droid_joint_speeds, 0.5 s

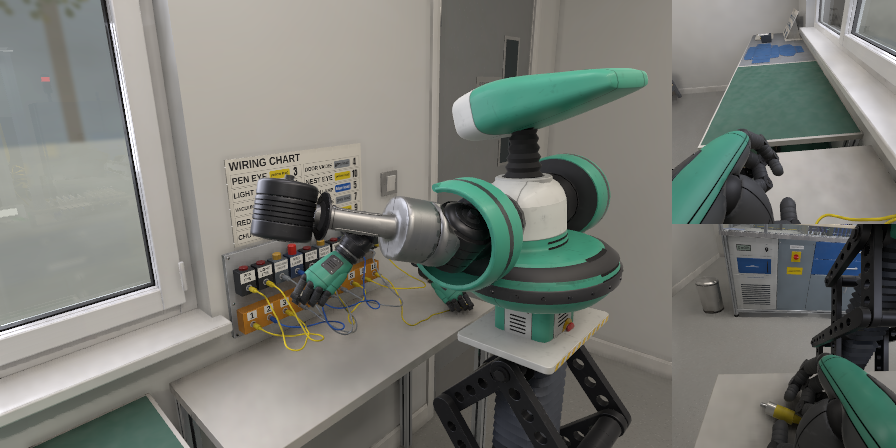R joints 79 38 -119 74 -74 95 64, 339 -321 5, -18 -50 -85, -94 34 0, 12, tips 17 28 107, 18 65 108, 6 43 74, -10 40 66, -21 39 59. L joints 130 63 -136 144 -117 110 11, 354 314 249, 51 14 -85, 27 -96 0, 14, tips 17 -26 106, 18 -68 108, 7 -44 75, -10 -40 66, -22 -39 59. Torso joints 322. Base. Camera -371 810 666, 74 -61 -27, -65 -76 -5

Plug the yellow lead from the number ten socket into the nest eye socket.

[-0.05, -0.04, 0.00, -0.07, -0.01, -0.03, -0.03, 0.88, 0.000, 0.000, 0.000, 0.000, 0.000, 0.000, 0.000, 0.000, 0.000, 0.000, 0.000, 0.000, 0.000, 0.000, 0.000, 0.00, 0.00, 0.00, 0.00, 0.00, 0.00, 0.00, 0.85, 0.000, 0.000, 0.000, 0.000, 0.000, 0.000, 0.000, 0.000, 0.000, 0.000, 0.000, 0.000, 0.000, 0.000, 0.000, 0.000, 0.000, 0.000, 0.000]
